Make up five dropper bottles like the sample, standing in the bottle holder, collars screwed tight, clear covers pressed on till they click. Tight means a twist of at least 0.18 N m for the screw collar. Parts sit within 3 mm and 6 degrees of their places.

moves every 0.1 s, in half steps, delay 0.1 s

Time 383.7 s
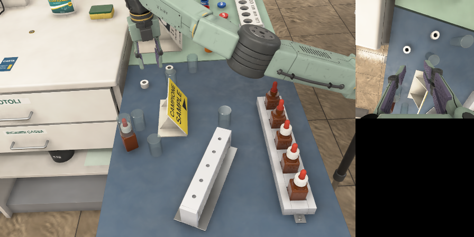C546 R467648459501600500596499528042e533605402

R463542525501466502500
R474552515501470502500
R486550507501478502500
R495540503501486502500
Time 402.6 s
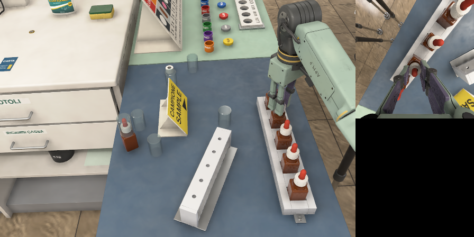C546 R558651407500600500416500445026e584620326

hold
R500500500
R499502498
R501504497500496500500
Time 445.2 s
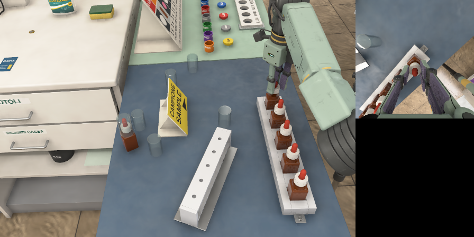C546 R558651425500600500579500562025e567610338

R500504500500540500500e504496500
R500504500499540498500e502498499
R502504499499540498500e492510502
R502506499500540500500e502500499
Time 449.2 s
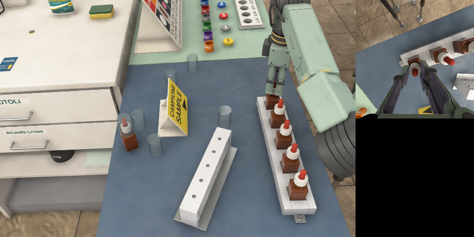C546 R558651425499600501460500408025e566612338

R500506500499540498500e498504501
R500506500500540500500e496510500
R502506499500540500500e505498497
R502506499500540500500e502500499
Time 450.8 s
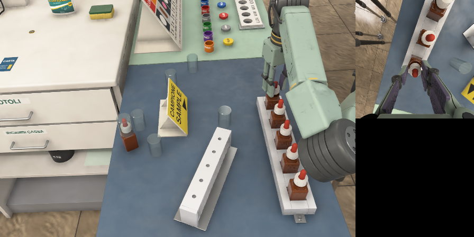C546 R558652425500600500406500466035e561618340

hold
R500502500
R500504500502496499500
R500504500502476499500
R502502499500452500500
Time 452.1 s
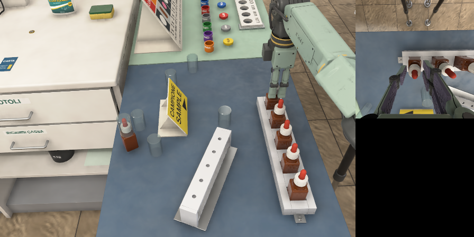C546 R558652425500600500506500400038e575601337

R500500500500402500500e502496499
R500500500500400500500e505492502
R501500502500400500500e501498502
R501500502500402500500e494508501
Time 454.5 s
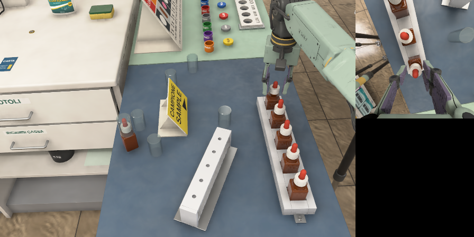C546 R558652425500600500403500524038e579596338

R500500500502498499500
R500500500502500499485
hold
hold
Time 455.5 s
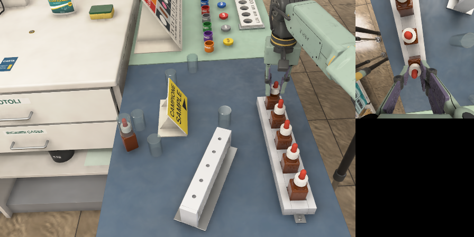C546 R558653425501600501402500519025e580595337

R500500500500532500500
R500500500500540500500
R500500500498540501500
R498500501498540501500e474528502
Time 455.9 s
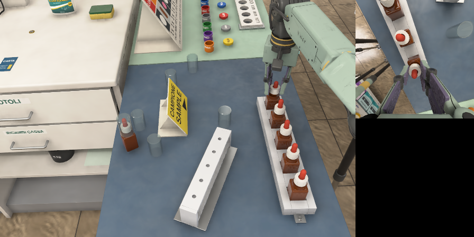C546 R558653425500600501409500541025e577599337

R498500501500538500500e474530502
R500500500500538500500e478528500
R500500500500538500500
R500500500500540500500
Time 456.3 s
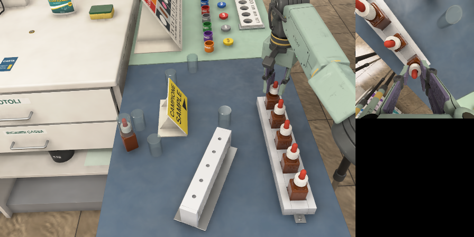C546 R558652425500600500425500566025e572605337

R500500500500540500500
R499500498500538500500
R499500498500538500500
R500500500500538500500e498502501
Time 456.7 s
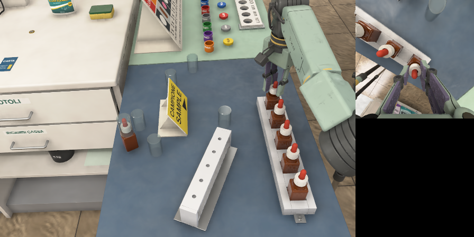C546 R558653425500600500447500585025e568610337

R500500500500538500500e504494500
R500500500500538500500e494508501
R500500500500540500500e496504502
R500502500500538500500e504490500
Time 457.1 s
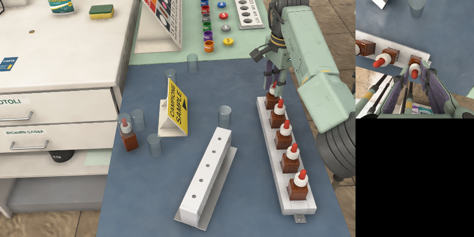C546 R558653425500600500475500597025e567612338

R499502503500538500500e496500502
R499500503500540500500e495506503
R498500501500540500500e504494500
R500500500500538500500e502498499
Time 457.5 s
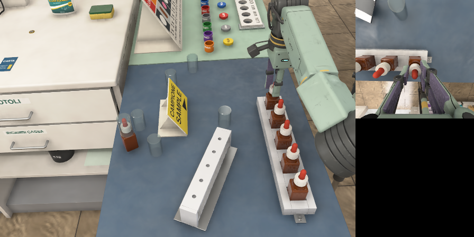C546 R557653425500600499504501600025e567611338

R501500502500538500500e494510501
R500500500502538499500e504500498
R500500500502538499500e507496496
R502500499500540500500e496508500
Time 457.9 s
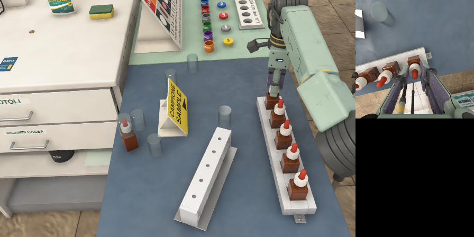C546 R557653425501600500532500595025e567611338

R500500500500540500500e497504499
R500500500500538500500e505492497
R502498499500538500500e500502500
R500500500500538500500e496508500
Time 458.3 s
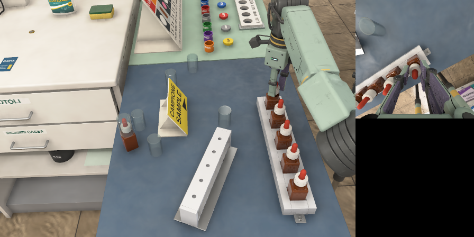C546 R558653425500600499559501581025e567611338

R500500500500538500500e505494497
R501502502500538500500e502496499
R503502501500540500500e494510501
R501502502500540500500e502498499
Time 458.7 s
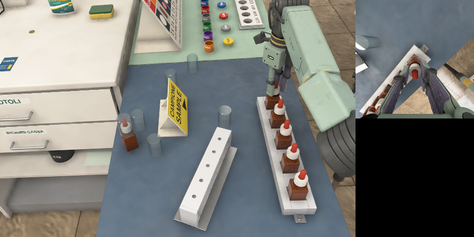C546 R558653425500600499580501560025e567611338

R500502500502538499500e505494497
R500500500502538499500e496510500
R501500502500538500500e496504502
R501500502499538498500e504492500
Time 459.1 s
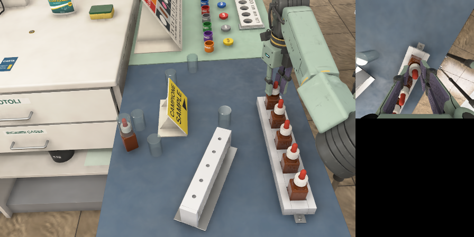C546 R558653425499600500594501534025e567612338

R503500501499538498500e498502501
R503500501500540500500e496508500
R500500500502538499500e505494497
R500500500502522499500e509488496
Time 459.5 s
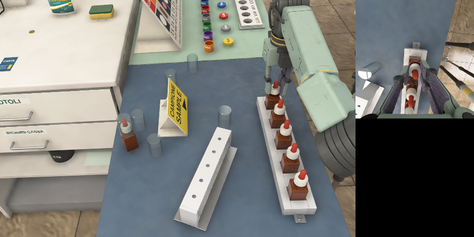C546 R558653425499600499600501509025e566612338

Re505494497
hold
R500500500499500498500
hold
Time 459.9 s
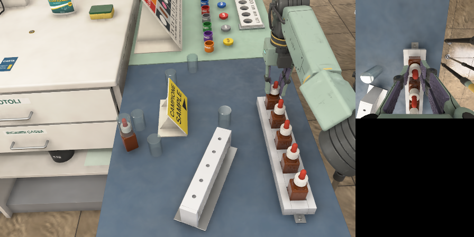C546 R558653425499600500600501499025e568610337

R502500499500502500500
R502500499500516500500
R500500500500532500500
R500500500500538500500e500500500
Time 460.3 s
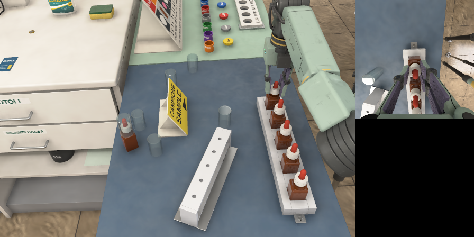C546 R558653425499600500600501490025e567611338

R503502501499538498500e508490498
R503502501499540498500e496506502
R500502500499540498500e497506499
R500502500502538499500e505494497
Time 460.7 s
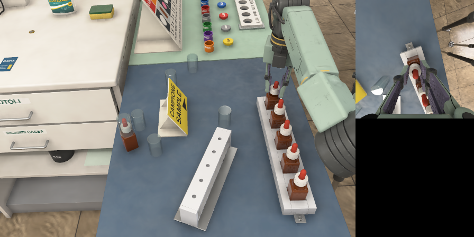C546 R558653425499600500592501462025e566612338

R503500501500540500500e499502498
R502500499500540500500e494508501
R500502500499538498500e504496500
R500502500499538498500e504498498
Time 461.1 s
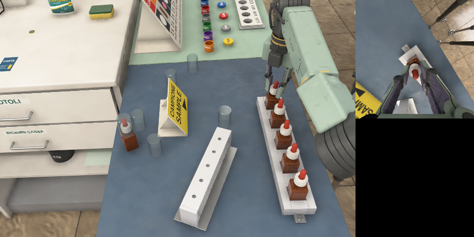C546 R558653425499600500577501436025e566612338

R500500500500540500500e494510501
R500500500502538499500e502498499
R500500500500538500500e504492500
R500500500500540500500e495506503
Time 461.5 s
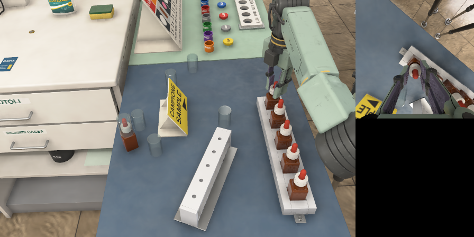C546 R558653425499600500555501417025e567612338

R500500500500538500500e498504501
R500500500500538500500e506492499
R502500499500538500500e498502501
R500500500500538500500e496508500
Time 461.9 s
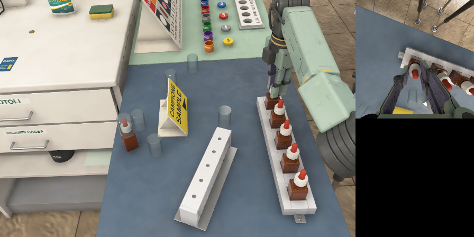C546 R558653425499600500528500404025e567611338

R500500500499540498500e506494499
R500500500499540498500e503496501
R500500500500538500500e493510499
R500500500500538500500e501498497
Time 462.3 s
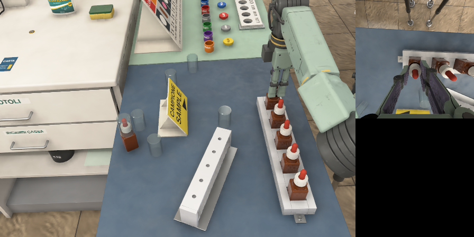C546 R558653425500600500499500400025e567611338

R500500500500538500500e505494497
R500500500500540500500e496508500
R500500500500538500500e499504498
R500500500500538500500e505492497
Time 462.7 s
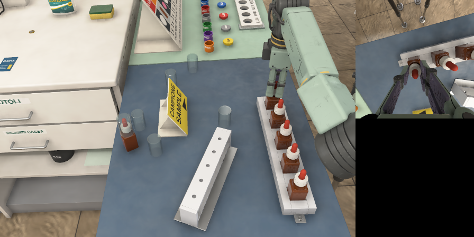C546 R558653425500600500470500405025e567612338

R500500500500538500500e498502501
R500502500500540500500e494508501
R501502502500540500500e504494500
R501500502500538500500e502496499
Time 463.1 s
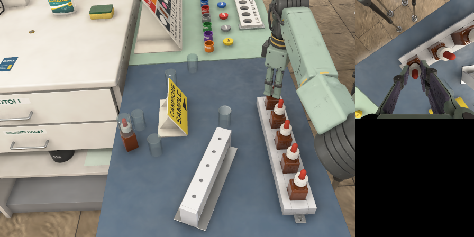C546 R558653425500600500443500418025e566612338

R502500499500538500500e491516500
R500502500502538499500e483526502
R500502500500538500500e482526504
R500500500500538500500e481526507
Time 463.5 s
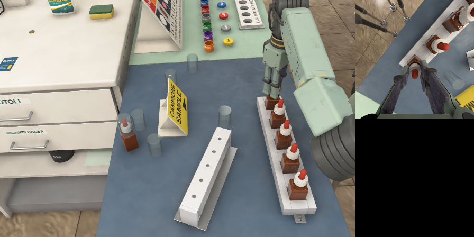C546 R558653425500600501422500438025e565614338

R500500500499538498500e481526507
R501500502499538498500
R501500502500536500500
R500500500500522500500
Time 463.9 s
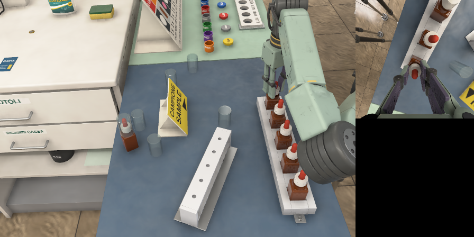C546 R558653425500600500407500463025e561620340

hold
hold
R500500500502500499513
hold
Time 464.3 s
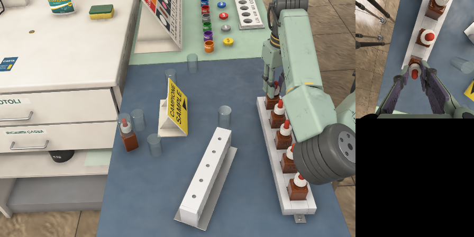C546 R558653425500600500405500469025e559622340

hold
hold
hold
hold
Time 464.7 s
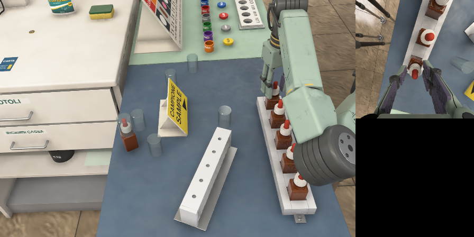C546 R558653425500600501405501469038e560622340

R500498500500496500500
R501500502500476500500
R501500502500452500500
R500500500500426500500e536446487
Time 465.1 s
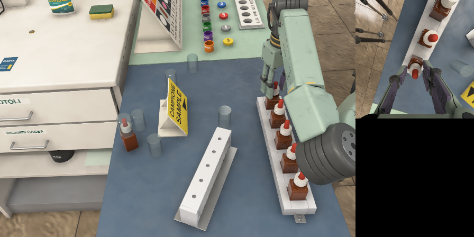C546 R558653426500600501409501458038e560621340

R499500498500406500500e550432484
R499500498500398500500e553430490
R500500500500398500500e551436495
R500500500500396500500e532460498
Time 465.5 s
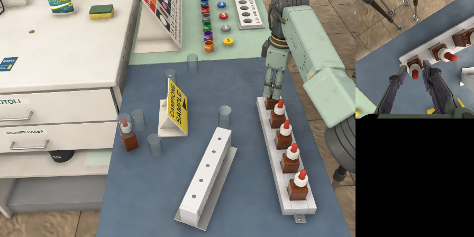C546 R558653425500600500449500414038e570608337

R500500500500398500500e513490498
R499500498500396500500e506494499
R500500500500398500500e501500497
R500500500501396502500e499502498
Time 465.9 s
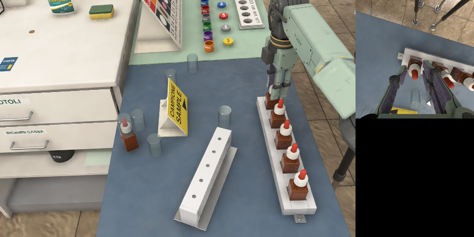C546 R558653425500600500534500406038e574602337

R500500500501398502500e496506497
R500500500500400500500e499502498
R500500500500396500500e504494500
R500500500500396500500e502498499
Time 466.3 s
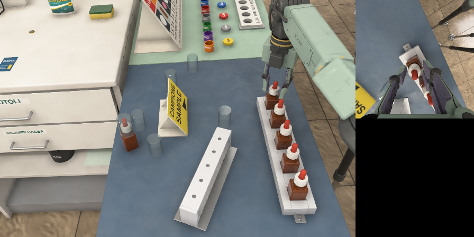C546 R558654425500600500590500457038e574602337

R500500500500396500500e497502499
R500500500500398500500e497504499
R500498500500398500500e500500500
R500498500500398500500e497506499
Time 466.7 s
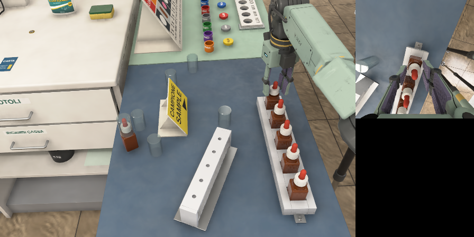C546 R558653425500600499594500533038e574602337

R500500500500398500500e501502497
R500502500500396500500e504496498
R500500500500396500500e502496499
R500500500500398500500e500498500
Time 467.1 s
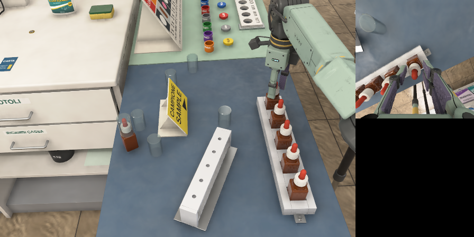C546 R558653425500600499543500590038e574602337

R500500500500398500500e496504500
R500500500500396500500e500500500
R500500500500396500500e503496501
R500500500500396500500e502498499
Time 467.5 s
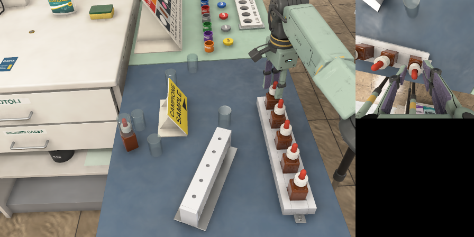C546 R558653425501600500468500595038e574602337

R500500500500400500500e495510498
R500500500500414500500e503500501
R500500500500436500500e514480502
R500500500500466500500e514480502
